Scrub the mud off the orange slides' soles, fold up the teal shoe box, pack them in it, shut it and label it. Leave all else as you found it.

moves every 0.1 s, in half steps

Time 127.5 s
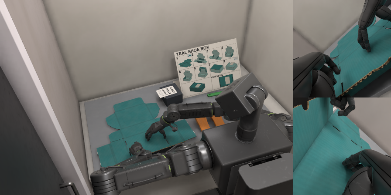C541 R490789495498600500400498491081t512494604i517589604m502590605r489590602l477588586e587738490 L466780465490596525536527411026t513487590i513434591m505463563r492466555l482467550e448702378

L487488538486500494500t502498498
L488492537487500496500
Rt501499500 L490494535487500496500
Rm502497500 L492498530490500496500t501500499
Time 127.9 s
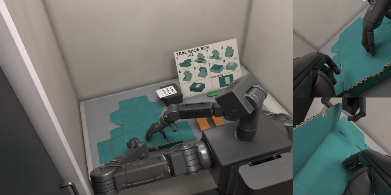C541 R490790495498600500400498491081t512494604i517589604m504590606r489590602l477588586e587739490 L464779470493598517537518409024t514486589i513434591m505463563r492466555l482467550e447705381

L494500525492500497500t501500500
L495502518494500497500t501501500
Rt502500500m501498500 L497502514496500499500
hold
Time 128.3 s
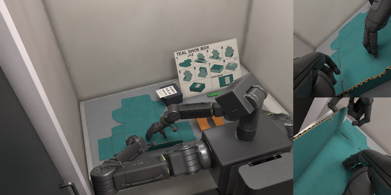C541 R490790495498600500400498491081t513493604i517589604m505589605r489590602l477588586e587739490 L463779474495599513537514408026t514487590i513434591m505463563r492466555l482467550e446707383

Rm500499500
Lt502500500
hold
Lt502500500
Rm500500501
Rm499500501
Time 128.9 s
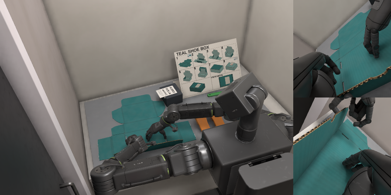C541 R490790495499600500400499490081t513493604i517589604m504589605r489590602l477588586e587739490 L462779474495599513537514408026t516488590i513434591m505463563r492466555l482467550e446707384

hold
Rm499500500 Lt502500499
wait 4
Rt500501500
hold
hold
Rm501500500 Lt501499500
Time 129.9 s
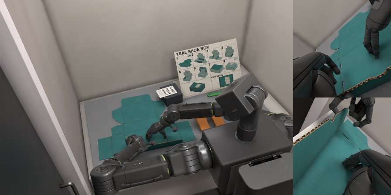C541 R490790495499600500400499491081t514493603i517589604m503590605r489590602l477588586e587739490 L462779474495599513537514408026t517487590i513434591m505463563r492466555l482467550e446707384

hold
hold
hold
Lt500499499
Rt499501500
hold
hold
hold
hold
Lt501500500
Rm501500501
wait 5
Rt500501500
hold
hold
Rm501500500
hold
Rt501501501
hold
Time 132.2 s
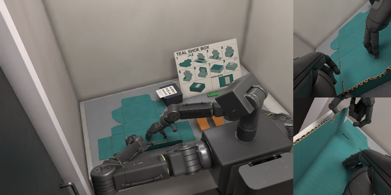C541 R490790495499600500400499491081t513493603i517589604m503590605r489590602l477588586e587739490 L462779474495599513537514408026t516488590i513434591m505463563r492466555l482467550e446707384

hold
hold
L506504494
Rt501500500 L509510489
Rt501500499 L513516485
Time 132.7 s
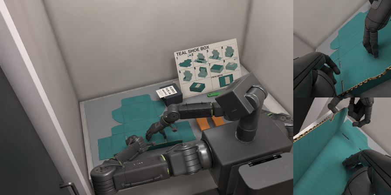C541 R490790495499600500400499491081t513494604i517589604m504590605r489590602l477588586e587738490 L463780474495599513537514408026t516488590i513434591m505463563r492466555l482467550e446707383

L514518480
Rm500499500 L517520478
L517522478
L516518479
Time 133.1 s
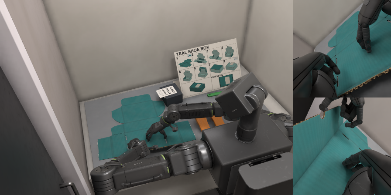C541 R490790495499600500400499491081t514493603i517589604m503590605r489590602l477588586e587739490 L465783471495599513537514408026t516487590i513434591m505463563r492466555l482467550e446707383

Rm500499500 L513516482
hold
L506504492
Rt500500501
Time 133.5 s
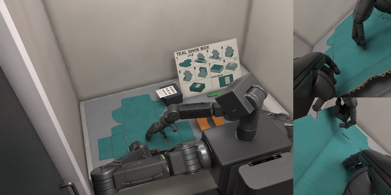C541 R490790495499600499400499491081t514493603i517589604m503590605r489590602l477588586e587739490 L466785468495599513537514408026t517487590i513434591m505463563r492466555l482467550e446707383

Lt498500500
Lt497500500
hold
Rt500500499
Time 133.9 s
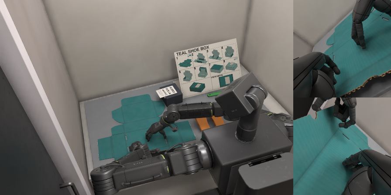C541 R490790495499600499400499491081t513494604i517589604m503590605r489590602l477588586e587738490 L467785468495599513537514408026t514487590i513434591m505463563r492466555l482467550e446707383

hold
Rt500501500
hold
Rm500499501
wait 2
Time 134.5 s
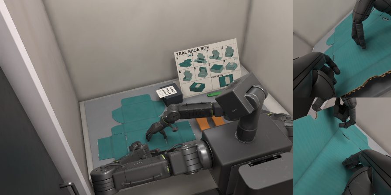C541 R490790495499600500400499491081t513494603i517589604m503590605r489590602l477588586e587738490 L467785468495599513537514408026t514487590i513434591m505463563r492466555l482467550e446707383

hold
hold
hold
hold
hold
Rm501498500
hold
Rt499501500
hold
hold
hold
Rm500499501
hold
hold
hold
hold
hold
hold
Rt500501500
hold
hold
hold
hold
hold
hold
hold
hold
hold
hold
Rm500499500
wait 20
Rt501501501
hold
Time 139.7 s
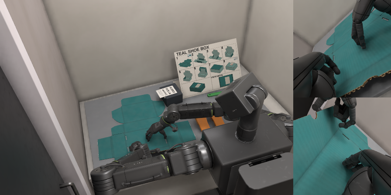C541 R490790495499600499400499491081t513494603i517589604m503590605r489590602l477588586e587739490 L467785468495599513537514408026t514487590i513434591m505463563r492466555l482467550e446707383

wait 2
Rm500499501
hold
L501500499
Rt500500499 L501506496
L502514490
L503522486
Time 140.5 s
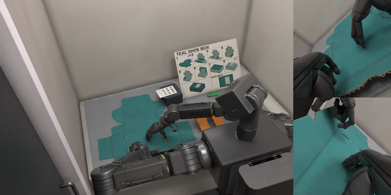C541 R490790495499600500400499490081t513494603i517589604m503590606r489590602l477588586e587739490 L467786468495599513537514408026t514487590i513434591m505463563r492466555l482467550e446707383

L503526483
Rt500500501 L502526484
L502522487
Rm500499500
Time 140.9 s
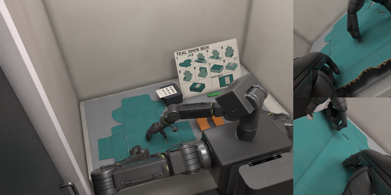C541 R490790495499600499400498491081t513494604i517589604m503589606r489590602l477588586e587739490 L467790465495599513537514408026t514487590i513434591m505463562r492466555l482467550e446708383

hold
hold
Rt500500499
hold
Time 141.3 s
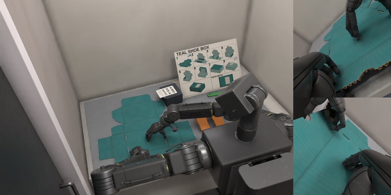C541 R490790495499600499400499491081t513494604i517589604m503590605r489590602l477588586e587738490 L467791465495599513537514408026t514487590i513434591m505463562r492466555l482467550e446709383

Rt500499499
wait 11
Rm501499500
hold
hold
hold
hold
Lm499500501
Rm500499501
hold
hold
hold
hold
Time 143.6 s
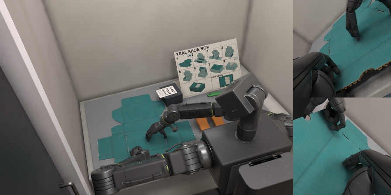C541 R490790495498600499400498491081t513493603i517589604m503590605r489590602l477588586e587739490 L467791465495599513537514408026t514487590i513434591m505463563r492466555l482467550e446709383

hold
hold
Lm501500500
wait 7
Lm500500499
hold
hold
hold
hold
Lm500500501
hold
Rt499500500m500499500
hold
hold
L500490500
L500482500
L501480501
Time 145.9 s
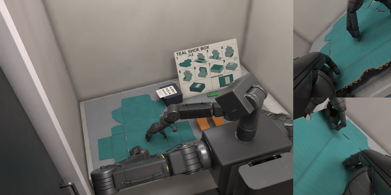C541 R490790495499600499400499491081t513493603i517589604m503590605r489590602l477588586e587739490 L466790465495599513537514408026t514487590i513434591m505463563r492466555l482467550e446708383

hold
hold
Rm500499500
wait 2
Rm500500501
hold
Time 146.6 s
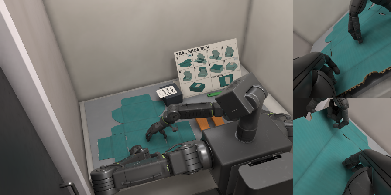C541 R490790495499600499400499491081t513493603i517589604m503590605r489590602l477588586e587739490 L467789465495599513537514408026t514487590i513434591m505463563r492466555l482467550e446707383

Lt499500501i500500501
Rt500498501 Lt501502505i500497506m500500505r500501502
Rt500497501 Lt501508511i501489512m499495521r500503513l501502507
Rt500497500 Lt501516512i502482511m498474537r498488536l500497526
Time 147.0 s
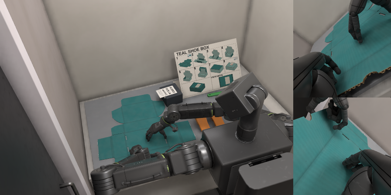C541 R490790495498600499400498491081t512491604i517589604m503590605r489590602l477588586e587739490 L467789465495599513537514408032t514490596i513428599m505463571r492468560l482468552e446707383

Lt498520508i504483506m499454535r498455544l497474539
Rt500498499 Lt499514502i502491501m499458519r498443530l493448528
Lt499507500i503497500r498460510l494453510
Lm500487500r500482498
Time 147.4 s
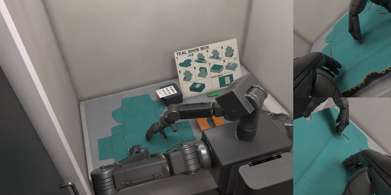C541 R490790495498600500400498490081t513490603i517589604m503590605r489590602l477588586e587739490 L467789465495599513537514408081t513509604i517411604m503418605r489417604l477423591e446707383

Rt501500500 Lt499501500r500493498l500490495
Rt500500501 Ll500494497
hold
Ll500497498
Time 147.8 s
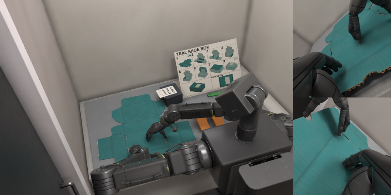C541 R490790495498600499400498490081t513489603i517589604m503590605r489590602l477588586e587739490 L467789465495599513537514408081t512510603i518411604m504411606r489410602l476413587e446707383

L501498499t500498501i500503501m500502500r501504500l500503502
Rm500500499 L501494499508504503500t500492501i500505501m500505500r501506500l500503502
L501490501515508505500t500496501r500506500l500502501
L501484504527514508500t500496501i500505500m500504500r500506500l501503501
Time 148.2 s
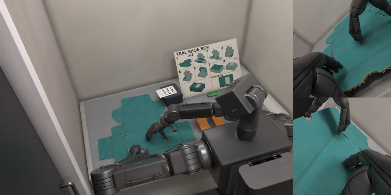C541 R490790495499600499400499490081t513489603i517589604m503590605r489590602l477588586e587739490 L466788465494598516535517408078t512506604i518416605m504415606r490416602l476416588e447707382

L503482506532518510500i500505500m500504500r500506500l501504502
Rm500499501 L506480506537520512500i500505500m500504500r500506500l500505502
Rt500501500 L506482506535520510500i500505500m500504500r500506500l500505502
L504484504530518508500t500499500i500505500m500504500r500506500
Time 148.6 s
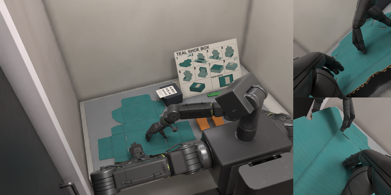C541 R490790495499600499400499490081t513489603i517589604m503590605r489590602l477588586e587739490 L466785467491593536524537410070t512504605i518422605m504420606r490423602l477423591e447705380

L503488503523514506500t500498499i500505500m500505500r500506500l500506501
L503492500514508503500i500505500m500505500r500506500l500505500
Rm500499501 Lt500497500i500505500m500505500r500505500l500504500
L503498500t500496500i500505500m500505500r500505500l500504500
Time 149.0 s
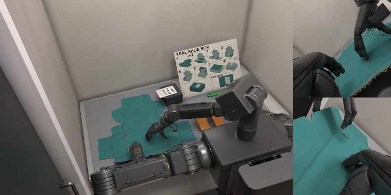C541 R490790495499600499400499490081t513490603i517589604m503590605r489590602l477588586e587739490 L467783468491589545517546413061t512501604i518429605m504426606r490431602l477429592e447705379

Rt501500500 Lt500495500i500505500m500505500r500505500l500505500
Rt500499499 Li500505500m500505500r500505500
Rt500497499 Lt500496500i500505500m500505500r500505500l500504500
Lt500495500i500505500m500505500r500505500l500505500
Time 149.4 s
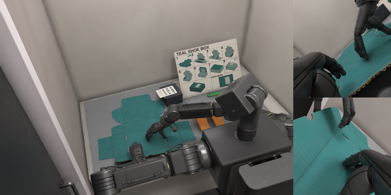C541 R490790495498600500400498490081t513489602i517589604m503590605r489590602l477588586e587739490 L467783468491589546517546413050t512496605i518435605m504432606r490437602l477435592e447705379

Rt500500501 Lt501500500i500505500m500505500r500504500
Lt500501500i500505500m500506500r500505500l500504500
Rt500502501 Li500505500m500506500r500504500l500505500
Li500505500m500506500r500504500l500505500
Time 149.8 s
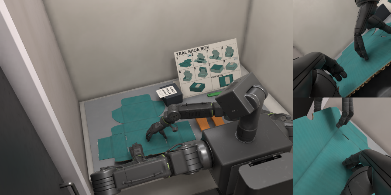C541 R490790495498600499400498490081t513488603i517589604m503590605r489590602l477588586e587739490 L467783468491589546517546413043t513496605i518441605m504439606r490443602l477441592e447705379

Li500506500m500506500r500504500l500505500
Li500506500m500506500r500504500l500505500
Li500506500m500506500r500504500l500505500
Li500506500m500506500r500504500l500505500
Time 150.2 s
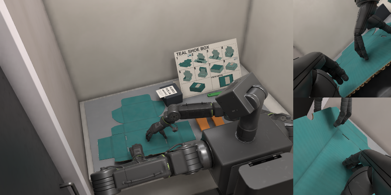C541 R490790495498600499400498490081t513489603i517589604m503590605r489590602l477588586e587739490 L467783468491589546517546413036t512496605i518449606m504446606r490447602l477447592e447705379

Li500506500m500506500r500504500l500505500
Rt500501500 Li500506500m500506500r500504500l500505500
Li500506500m500506500r500504500l500505500
Rt500502500 Lm500506499r500504500l500504500
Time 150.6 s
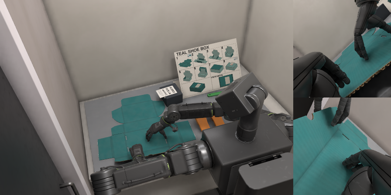C541 R490790495498600499400498490081t513489603i517589604m503590605r489590602l477588586e587739490 L467783468491589546517546413029t512496605i518455606m504454606r490452602l477453592e447705379

Rm500499500 Lt501489500i499505498m500502499r500506500
Rt500501501 Lt501475497i499511495m500504497r500504500
Lt503464492i498516492m500507496r500507500l500505500
Lt503467489i498514492m500508496r500505500
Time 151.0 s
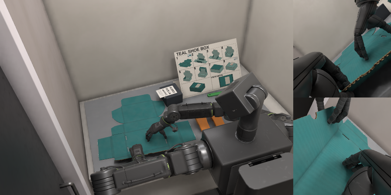C541 R490790495498600499400498490081t513490603i517589604m503590605r489590602l477588586e587739490 L467783468491589546517546413002t513477603i517465602m504460603r490458602l476457592e447705379

Lt503475490i498513492m500507497
Lt503474489i497517490m501509498
Li497517489
Lt503473488
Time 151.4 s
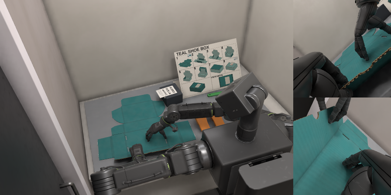C541 R490790495499600500400499490081t513490603i517589604m503590605r489590602l477588586e587739490 L467783468491588546517547413000t513475603i517465603m503463604r490462602l476460592e447705379

Rt500499500 Lm501509495
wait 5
Li497516490m501510494
hold
Rm501499501
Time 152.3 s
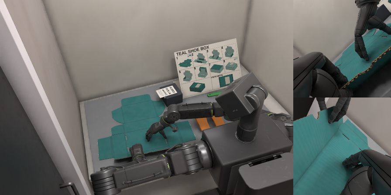C541 R490790495499600499400499491081t513490603i517589604m503590605r489590602l477588586e587739490 L467783468491588546517547414000t513475603i517465603m504464604r490462602l476460592e447705379

R504502501t500499499 L503502500
R506502503 L504502501499502499500 B500500502
R510502504499502499500 L507502507 B500500505
R514502509500504497500t500499500m500499501 L510502510499504499500m502511493 B500500508
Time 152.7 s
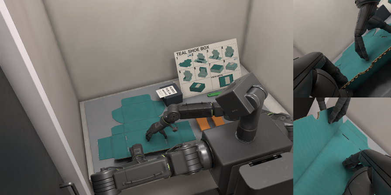C541 R490790495498600499400498490081t513489602i517589604m503589606r489590602l477588586e587739490 L467783468491588546517547414000t513475603i517465603m504464604r490462602l476460592e447705379

R518502510500506497500t500500501 L511502514500504500500 B500500510
R522502515501506499500 L514502517500506500500 B500500512
R525502518500506500500m500499500 L518502522497506500500 B500500514
R529502523499508499500 L521502526497508500500 B500500515
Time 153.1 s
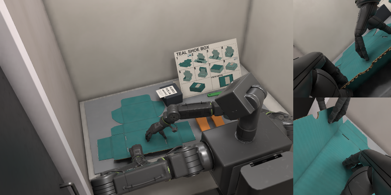C541 R489790495498600500401498490081t513489603i517589604m504589606r489590602l477588586e587739493 L466783468490588546517547414000t513475603i517465603m503464604r490462602l476460592e448707376

R533502525500508497500 L522502531497508500500m502512492 B500500517
R536502527500510497500e530494516 L526502533499510498500 B500500519
R539502527500510497500m499500500 L527502535499510498500 B500500520
R540502530499510498500 L529502538499510498500 B500500521
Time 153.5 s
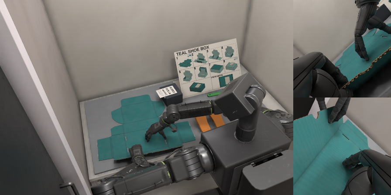C541 R489790494499600500401499490081t513489603i517589604m503589605r489590602l477588586e587738496 L466783467490588547517548414000t513475603i517465603m504464604r490462602l476460592e448711372

R540502532499512498500 L530502540499510498500t502474489m502513491 B500500522
R543502533499512498500 L530502542497512500500 B500500523
R543502535502512499500t500501500 L532502543497512500500 B500500524
R544502535500512497500 L531502544499512498500 B500500524
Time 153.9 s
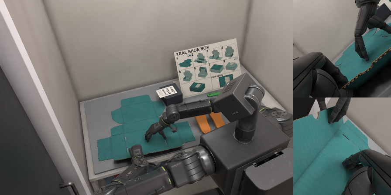C541 R489790494499600500401499489081t513489603i517589604m503589605r489590602l477588586e587739500 L466783467490588546518547414000t513475603i517465603m504464604r490462602l476460592e449716368

R544502535499512498500 L532502543499512498500 B500500523
R545502535499512498500 L531502544500512500500 B500500523
R543502534499512498500m500501500 L532502543498512501500m502513490 B500500523
R542502535499512498500m501501500 L531502542497512499500 B500500522
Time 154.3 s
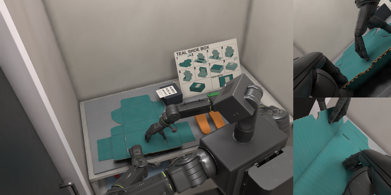C541 R489790494499600499401499489081t513490603i517589604m503589605r489590602l477588586e586739504 L466783467490588546518548414000t513475603i517465603m504464604r490462602l476460592e450721364

R540502532499512498500e538494517 L528502539497512499500 B500500521
R540502530500510500500 L528502537499510498500e491518537 B500500520
R536502528502510499500 L526502536499510498500 B500500518
R534502525501510497500 L524502533499508498500m502514489 B500500516
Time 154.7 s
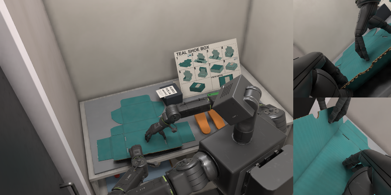C541 R489790494498600500401498489081t513490603i517589604m504590605r489590602l477588586e586739507 L466783467490588546518547414000t513475603i517465603m504464604r490462602l476460592e451725362

R530502523499508498500 L522502529497508499500 B500500515
R528502520499506498500 L521502525498508501500 B500500513
R524502517499506498500 L519502522 B500500510
R520502515m499499501 L515502517499504498500 B500500508
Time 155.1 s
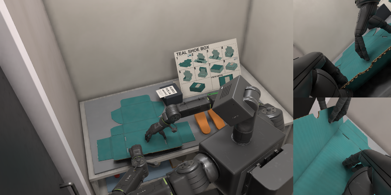C541 R489790494499600499401499490081t513490603i517589604m504591605r489590602l477588586e586738509 L466783467490588546517547414000t513475603i517466603m504464603r490462602l476460592e451727361

R517502512500504500500t500501499 L513502514499504498500i497514491 B500500506
Rm499498501 L511502510 B500500504
R507502506t501502500m499497501
Rt500500501
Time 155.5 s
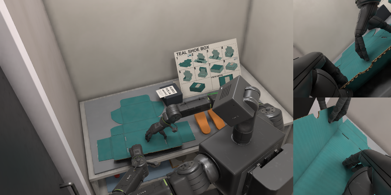C541 R489790494498600500401498490081t513491603i517589604m503591605r489590602l477588586e587739510 L466783468491588547517547414000t513476603i517466602m504465603r490462602l476460592e451727361

Rt500499501m499497501
Rm499496501
Rt500498500
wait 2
R504502500t500499499m500496500 Lm502514489
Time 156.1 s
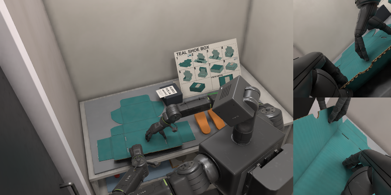C541 R489790495498600499401498490081t513490603i517589604m503591605r489590602l477588586e587739510 L466783468491588547517547414000t513476603i517466602m504465603r490462602l476460592e451727361

hold
Rm500496500
hold
Rt500501501m500496501
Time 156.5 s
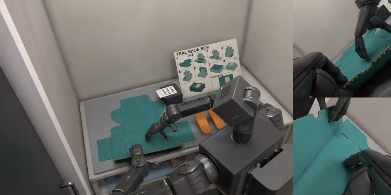C541 R490790495498600500401498490081t513489603i517589604m503590605r489590602l477588586e587739510 L466783468491588547517547414000t513476603i517466602m504465603r490462602l476460592e451727361

Rt500502501
R503498501500500500500t500503501 L503498501500500500500
hold
R502500499t500503501
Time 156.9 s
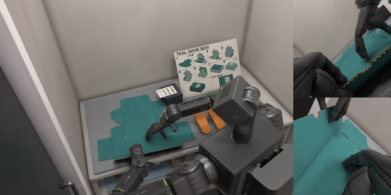C541 R490790495498600500401498490081t513491604i517589604m503588605r489590602l477588586e587738510 L466782468491588547517548414000t513476603i517466602m504465603r490462602l476460592e451727361

Rt500502500m500498500 L502500499 E487500
Rm500499500 E462500
Lm502515488 E437500
Rt501501500m500500501 E428500
